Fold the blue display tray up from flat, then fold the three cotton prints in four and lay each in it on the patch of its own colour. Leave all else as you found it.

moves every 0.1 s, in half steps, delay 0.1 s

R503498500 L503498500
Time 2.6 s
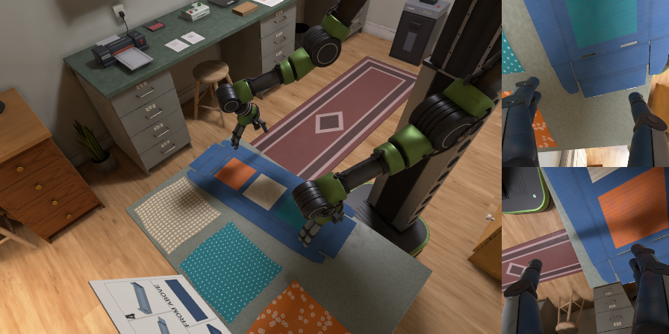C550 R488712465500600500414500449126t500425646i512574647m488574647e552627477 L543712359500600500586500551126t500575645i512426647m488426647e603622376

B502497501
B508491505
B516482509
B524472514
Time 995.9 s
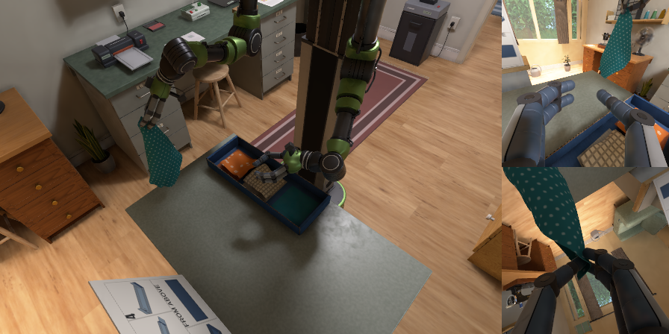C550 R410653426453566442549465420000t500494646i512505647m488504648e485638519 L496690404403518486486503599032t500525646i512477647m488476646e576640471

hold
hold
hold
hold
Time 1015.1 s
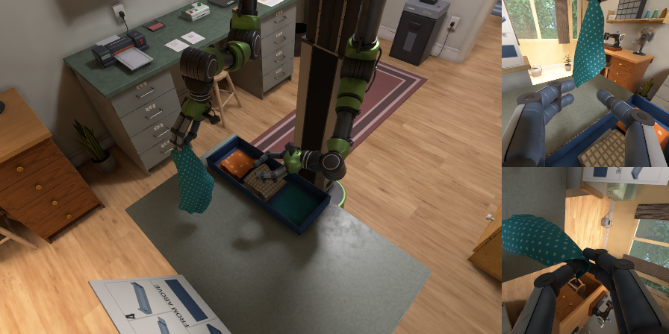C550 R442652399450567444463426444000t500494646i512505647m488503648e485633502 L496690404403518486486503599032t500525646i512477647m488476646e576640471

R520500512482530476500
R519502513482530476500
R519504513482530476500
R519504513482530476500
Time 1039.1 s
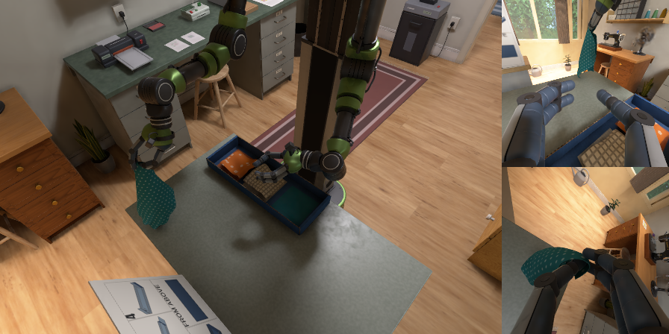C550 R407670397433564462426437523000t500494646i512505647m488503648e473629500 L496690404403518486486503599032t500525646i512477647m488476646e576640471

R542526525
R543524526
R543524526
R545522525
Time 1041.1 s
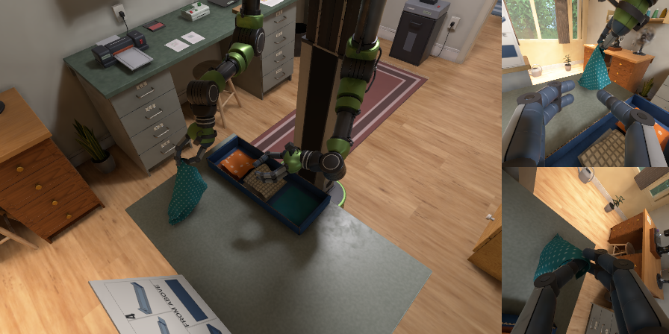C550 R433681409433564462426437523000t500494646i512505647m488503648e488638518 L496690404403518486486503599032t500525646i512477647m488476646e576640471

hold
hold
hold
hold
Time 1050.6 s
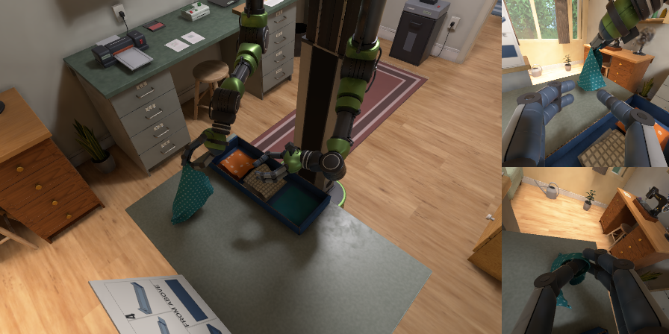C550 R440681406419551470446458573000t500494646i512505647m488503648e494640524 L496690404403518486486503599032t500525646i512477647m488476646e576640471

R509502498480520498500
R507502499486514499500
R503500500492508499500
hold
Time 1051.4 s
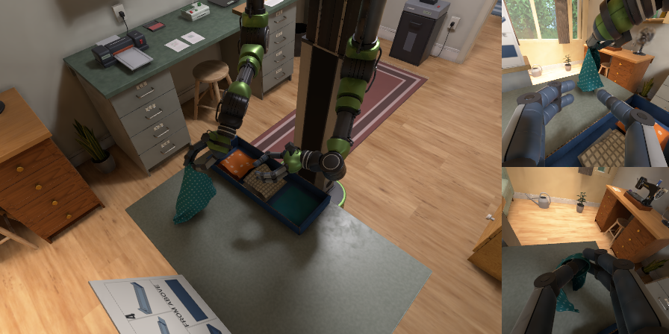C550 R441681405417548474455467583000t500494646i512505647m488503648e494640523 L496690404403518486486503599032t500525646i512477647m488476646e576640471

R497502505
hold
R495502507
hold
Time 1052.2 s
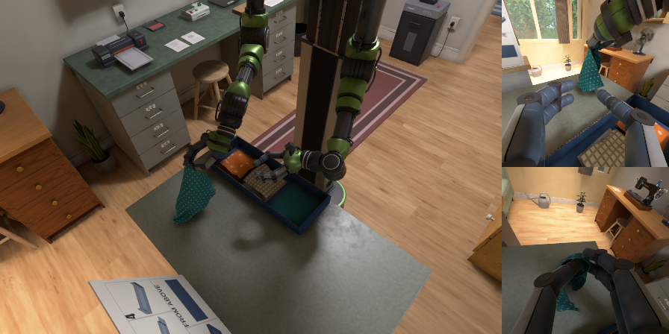C550 R441681406417548474455467583000t500494646i512505647m488503648e494640523 L496690404403518486486503599032t500525646i512477647m488476646e576640471

hold
hold
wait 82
L482510513500492500500t500502500i500497500m500498500
L467522523497486500500t500510500i500489500m500489500
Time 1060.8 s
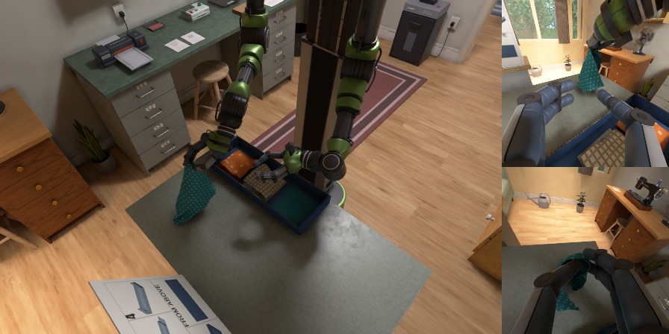C550 R441681406417548474455467583000t500494646i512505647m488503648e494640523 L496690404403518486486504599032t500525646i512476647m488476646e577640471

L456530532497480500500t500514500i500486500m500486500
L453532535497476500500t500511500
L453534537497474500500
L453534537497474500500
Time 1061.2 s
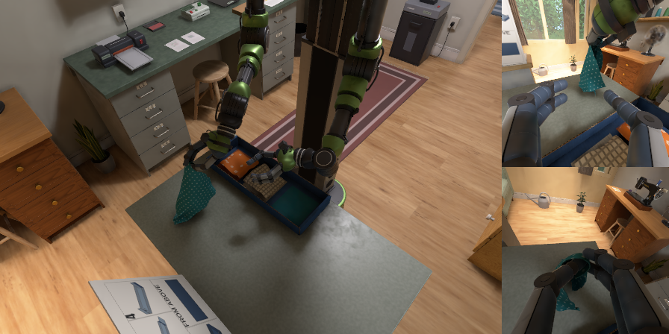C550 R441681406417548474455467583000t500494646i512505647m488503648e494640523 L490694408405517475475505597057t500538646i512464647m488463647e581639473

L452534536496474498500
L453534535496476498500
L449532533496476498500
L449530533497476497500
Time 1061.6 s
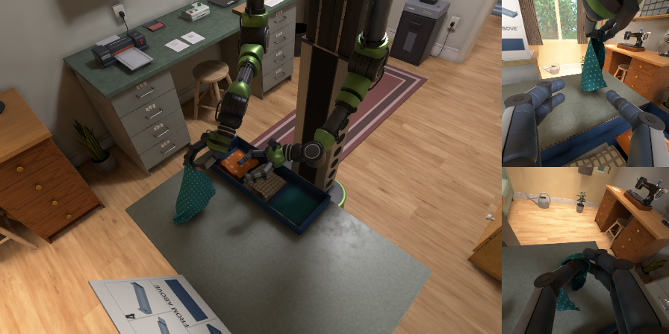C550 R441681406417548474455467583000t500494646i512505647m488503648e494640523 L483700412409517462462507592060t500539646i512462647m488462646e586639471

L447526530497474497500
L445524528497474497500
L444520527497476497500
L444522527499476496500
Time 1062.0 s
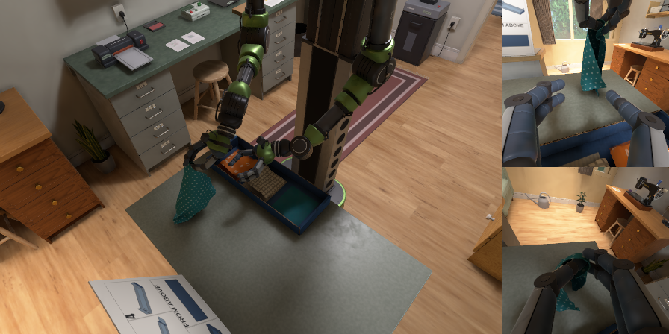C550 R441681406417548474455467583000t500494646i512505647m488503648e494640523 L475704416416518449449508586060t500539646i512462647m488462646e587640465

L443520519499478496500
L442520512500480497500
L442518502499484498500
L443516498500486500500
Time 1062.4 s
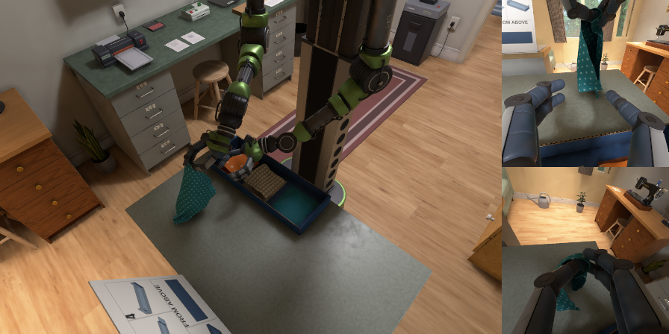C550 R441681405417548474455467583000t500494646i512505647m488503648e494640523 L466706418423519439440510579060t500539646i512462647m488462646e580641459

L459512498
hold
hold
hold
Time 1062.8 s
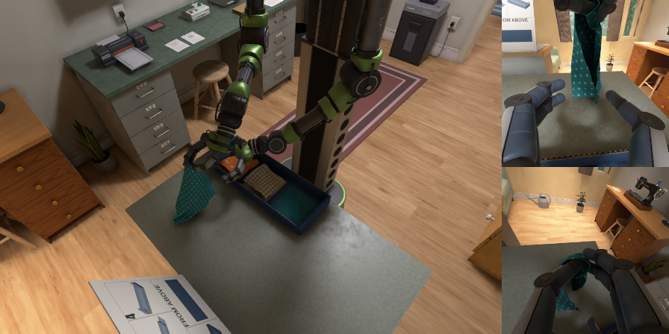C550 R441681405417548474455467583000t500494646i512505647m488503648e494640523 L460708416426519436436510576060t500539646i512462647m488462646e575641458

hold
hold
hold
L495504507
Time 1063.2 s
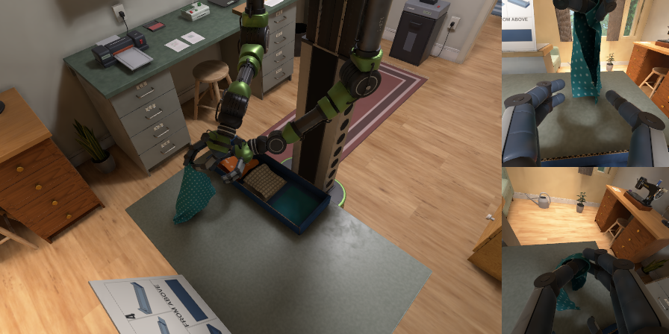C550 R441681406417548474455467583000t500494646i512505647m488503648e494640523 L460708417426519436436510577060t500539646i512462647m488462646e575641458

hold
hold
hold
hold
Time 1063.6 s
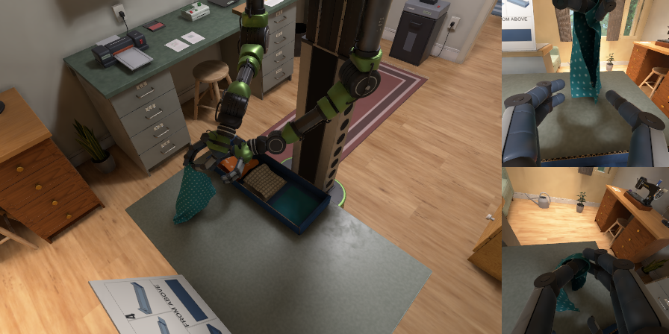C550 R441681406417548474455467583000t500494646i512505647m488503648e494640523 L460708417426519436436510577060t500539646i512462647m488462646e575641458

hold
hold
hold
hold
hold
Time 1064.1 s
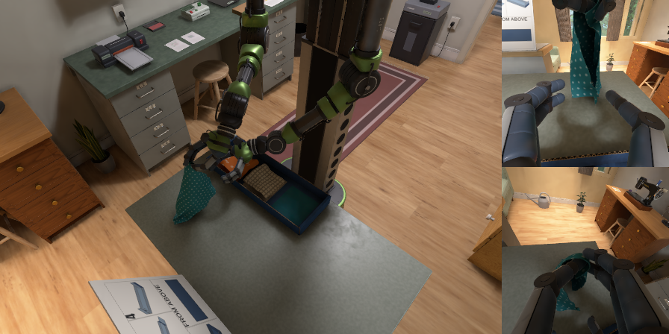C550 R441681406417548474455467583000t500494646i512505647m488503648e494640523 L460708417426519436436510577060t500539646i512462647m488462646e575641458

hold
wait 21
L492504496
L484504487
L476506481497498500500
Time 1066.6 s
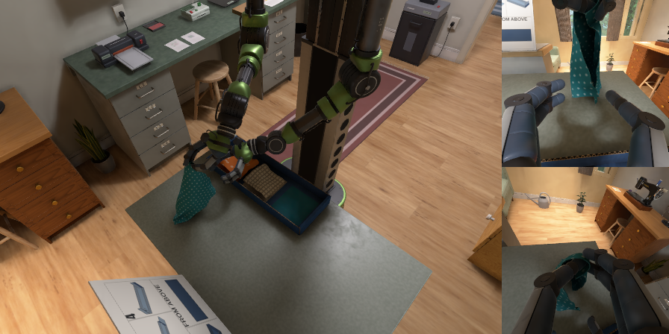C550 R441681406417548474455467583000t500494646i512505647m488503648e494640523 L459708416426519436436510577060t500539646i512462647m488462646e574641457

L475508479
L475508477
L475506477500498500500
L475506477
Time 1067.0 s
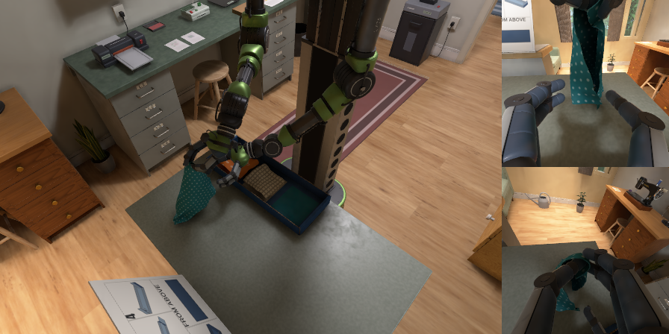C550 R441681405417548474455467583000t500494646i512505647m488503648e494640523 L456709412426519435436511576060t500539646i512462647m488462646e569641456

L476504478
L481504484
L489504493
hold
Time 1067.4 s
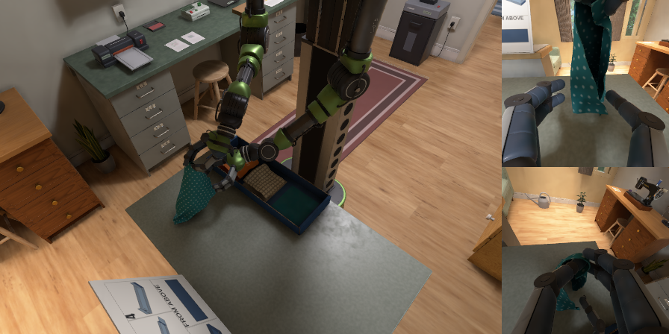C550 R441681405417548474455467583000t500494646i512505647m488503648e494640523 L452709408426519435436511576060t500539646i512462647m488462646e565641455

hold
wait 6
L500502506t500495500i500505500m500508500
L501502504500498503500m500510500
L503502503t500495500i500505500m500505500
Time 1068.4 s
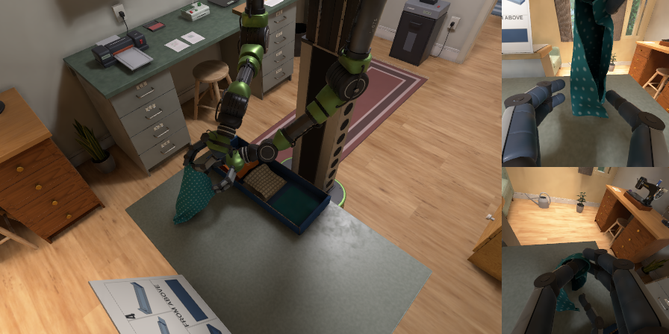C550 R441681406417548474455467583000t500494646i512505647m488503648e494640523 L452709408426519435436511576055t500537646i512464647m488465647e565641455

Lt500495500i500505500m500505500
L503502503t500495500i500505500
L503502503t500496499i500503499m500504499
L508502504t500487497i500510498m500511498
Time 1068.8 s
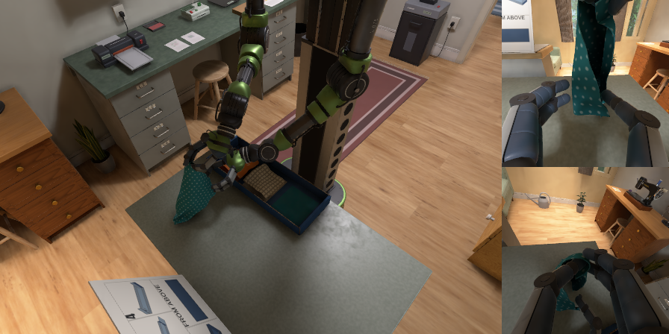C550 R441681406417548474455467583000t500494646i512505647m488503648e494640523 L453709407427519435435510576042t500530646i512470647m488472646e565641455

L511502504t500496499i500503500m500503500
L515502505t500502501i500500501m500498501
L518502506i500497501
L520502504
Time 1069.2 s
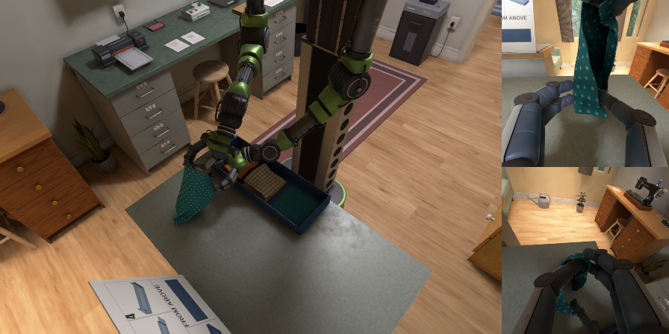C550 R441681406417548474455467583000t500494646i512505647m488503648e494640523 L455709407427519435435510576036t500527645i512473647m488475646e568641456

L521502503t500501500m500498500
L520502502
L518502500
L517502499
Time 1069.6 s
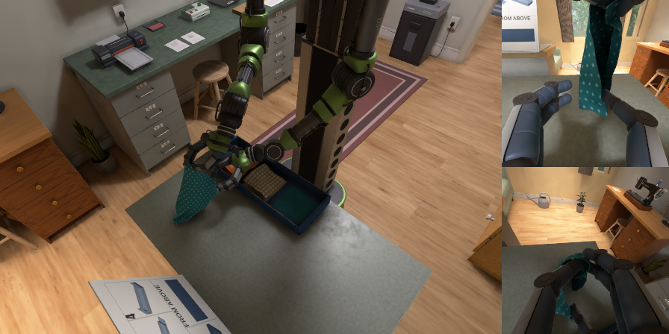C550 R441681406417548474455467583000t500494646i512505647m488503648e494640523 L459709407427519435435510576040t500529645i512472647m488472647e571641457

L516502497
L513502494
L509502492
hold
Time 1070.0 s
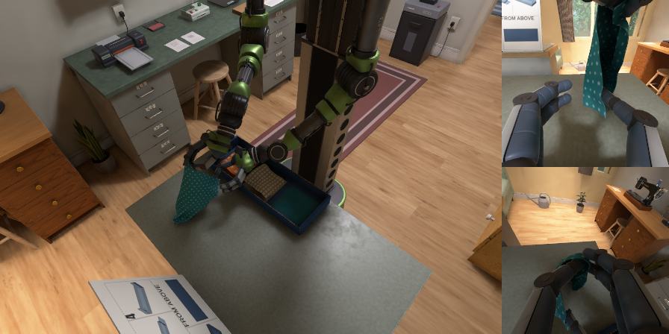C550 R441681406417548474455467583000t500494646i512505647m488503648e494640523 L462709406427519435435510576040t500529645i512472647m488472647e573641457

L502502499
hold
hold
hold
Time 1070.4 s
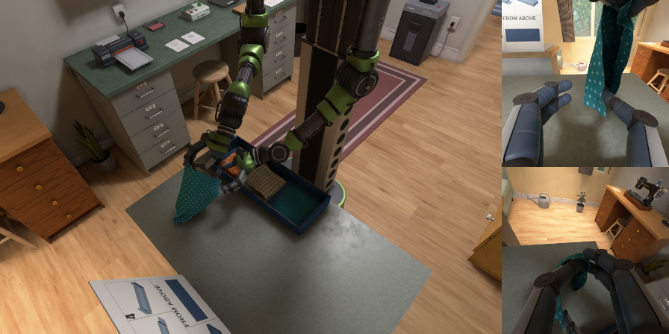C550 R441681406417548474455467583000t500494646i512505647m488503648e494640523 L462709405427519435435510576040t500529645i512472647m488472647e573641457

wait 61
L497500505t500498500i500502500m500502500
L494498505499500498500t500495500i500505500m500505500
L492500506i500505500
L491500508t500495500i500505500m500505500
L492502509t500495500i500505500m500505500
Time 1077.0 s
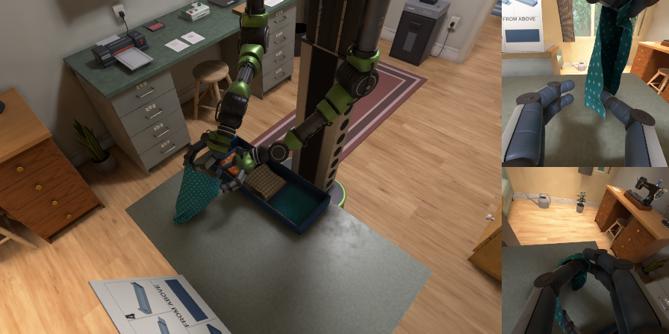C550 R441681406417548474455467583000t500494646i512505647m488503648e494640523 L462708405427519435435511576030t500524645i512477647m488477647e573641457

L492502509t500495500i500505500m500505500
L491502508t500495500i500505500m500505500
L491502508t500495500i500505500m500505500
L491502508t500495500i500505500m500505500
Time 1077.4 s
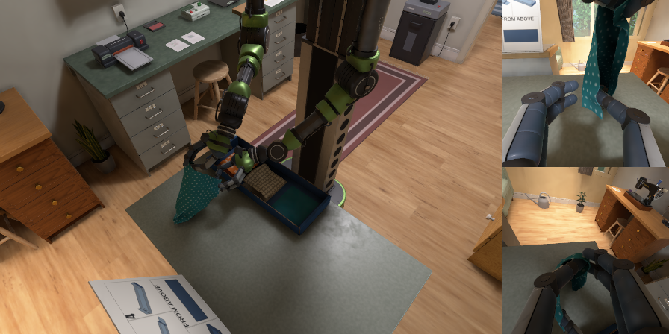C550 R441681406417548474455467583000t500494646i512505647m488503648e494640523 L460708406427519435436511576017t500517645i512484647m488483647e572641457

Lt500495500i500505500m500505500
L491502508t500495500i500505500m500505500
Lt500495500i500505500m500505500
L494502508t500495500i500505500m500505500
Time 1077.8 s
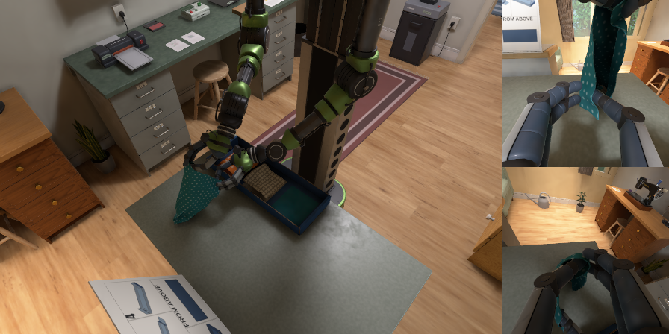C550 R441681406417548474455467583000t500494646i512505647m488503648e494640523 L460708406427519435435511576005t500511645i512489647m488489647e571641457

Lt500495500i500505500m500505500
Lt500495500i500505500m500505500
Lt500495500i500506500m500505500
Lt500495500i500506500m500506500
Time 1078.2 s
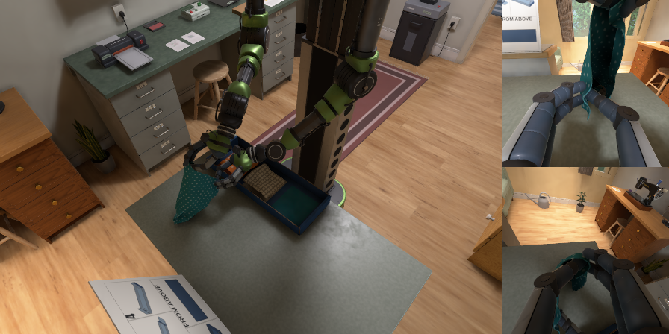C550 R441681406417548474455467583000t500494646i512505647m488503648e494640523 L460708407427519435435511576000t500507646i512493647m488493647e571641457

Lt500494499i500507499m500506499
Lt500496498i500504498m500503498
Lt500492496i500508496m500506497
Lt500489494i500510495m500509496
Lt500489495i500510496
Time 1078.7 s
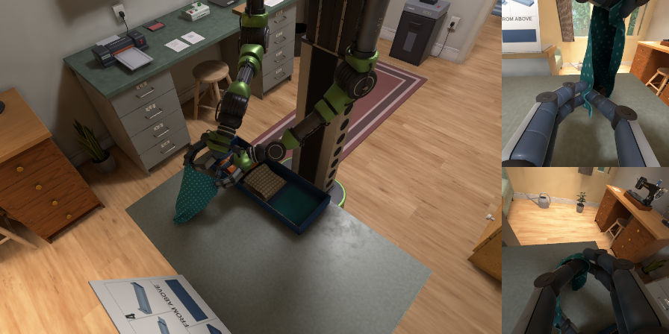C550 R441681406417548474455467583000t500494646i512505647m488503648e494640523 L460708407427519435435511576000t500506646i512494648m488495647e571641457

hold
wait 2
R493490514504494502500 L497500505497504500500
R488478526508488504500 L497496505496506495500
R483474536514482504500 L495492507494508492500
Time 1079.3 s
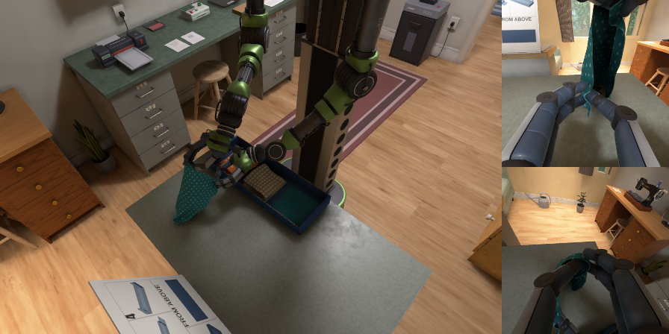C550 R441679407417548472453465581000t500494646i512505647m488503648e494640525 L459708407426519436437512577000t500506646i512495648m488495647e572641457

R481478542515480505500 L496488508491510489500
R478482545516478507500 L495486510488512486500
R479486547519478507500 L496484508487512485500
R476488546519476507500 L496482508487514485500
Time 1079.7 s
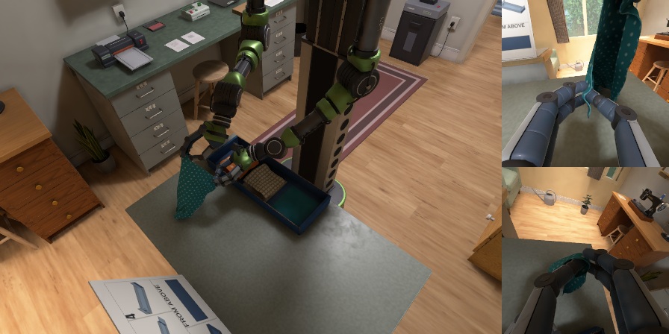C550 R438676413419548467445456572000t500494646i512505647m488503648e495641531 L459706408423521439443520579000t500506646i512495648m488495647e574641458

R478490548519474507500 L496480508486514483500
R476492549521474509500 L495478510486516480500
R476494549521474509500 L493476511485518479500
R476494549522472507500 L493474511483518477500
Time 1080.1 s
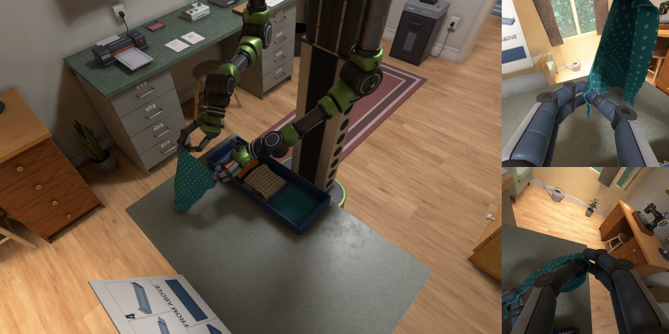C550 R435674420422548461438446558000t500494646i512505647m488504648e496641536 L458702409420524444452531582000t500506646i512495648m488495647e577641459

R477494551522472507500 L493472511483520477500
R477494551523470509500 L493472511482520476500
R476496552523470509500 L493472511481520474500
R476496552523470509500 L495470512481522474500
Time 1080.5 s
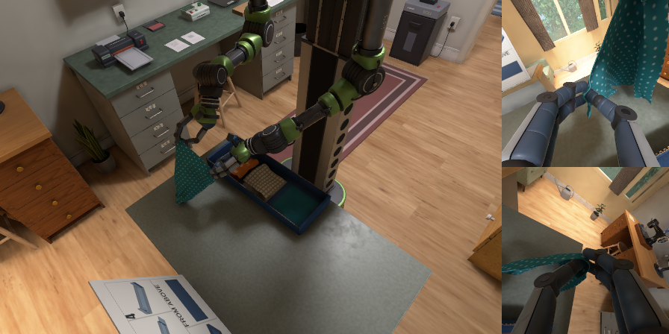C550 R432673427426550455433437540000t500494646i512504647m488504648e498641540 L457697410418528451466544583000t500506646i512495648m488495647e578641460

R475496550523470509500 L493468514481522474500
R476498549523470509500 L493468514480522473500
R476498549523472509500 L492466512480522473500
R478498548523472509500 L492466512481522471500
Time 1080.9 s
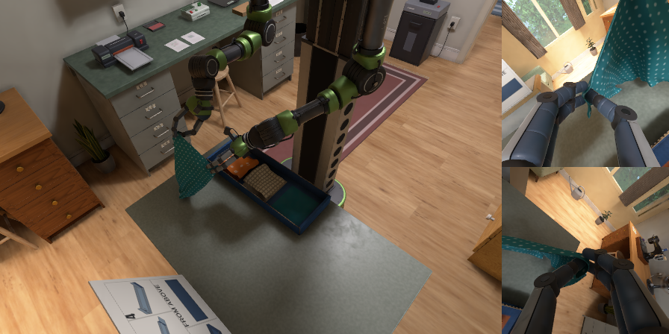C550 R428672435432553449431429518000t500494646i512504647m488504648e499641541 L456691412416536459485558580000t500506646i512495648m488495647e579641460

R476498546523472509500 L492466512481522471500
R476498546523472509500 L492466512481522471500
R478500545523472509500 L492466512480522473500
R478498542523472509500 L492466512480522473500
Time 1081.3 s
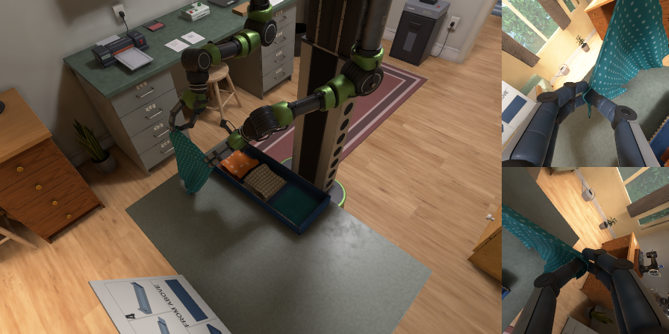C550 R425672441437556446433425500000t500494646i512504647m488504648e500641542 L455686414417543464502566575000t500506646i512495648m488495647e576641459

R478498542522472507500 L493468514480522473500
R478498539522474507500 L495468512480522473500
R478500539522474507500 L493468511480522473500
R480500535521476509500 L495470510481522474500
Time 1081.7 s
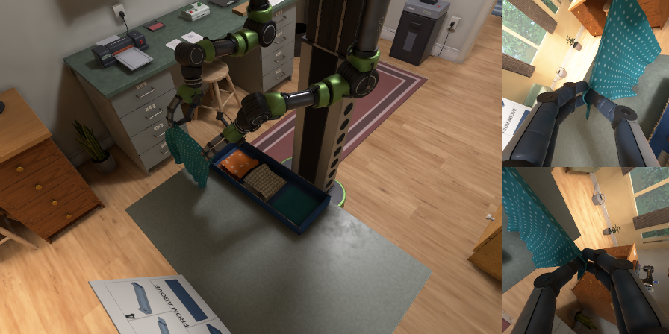C550 R423672447444560443438424481000t500493647i512503647m488504648e499641540 L454680416420551469521573565000t500506646i512495648m488496647e572641457

R480500535521476509500 L495470510482520473500
R480500532518478509500 L495472510484520475500
R482500531518478509500 L496472508482518476500
R482502528518480509500 L496474508483518477500
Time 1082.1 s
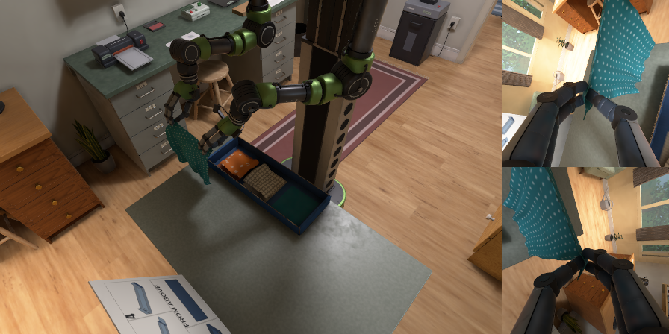C550 R421672451449564442445424465000t500493647i512504647m488504648e498641539 L453675418423558473538575555000t500506646i512495648m488495647e566641455

R484502524516482507500 L498476507485516479500
R487504519512488505500 L500484503490510485500
hold
L502500499496502495500
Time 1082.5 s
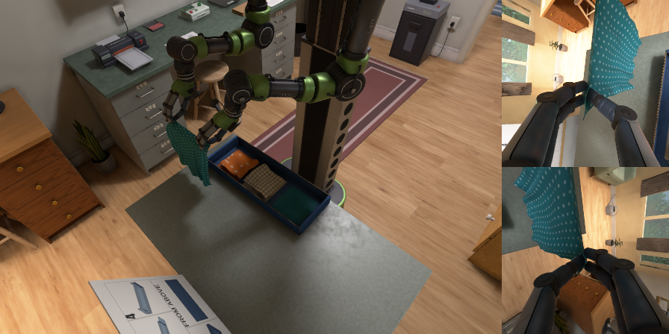C550 R421672452453566442451425455000t500493647i512506648m488504648e497641538 L452672419426563475548574547000t500506646i512495648m488495647e562641454

hold
hold
hold
hold
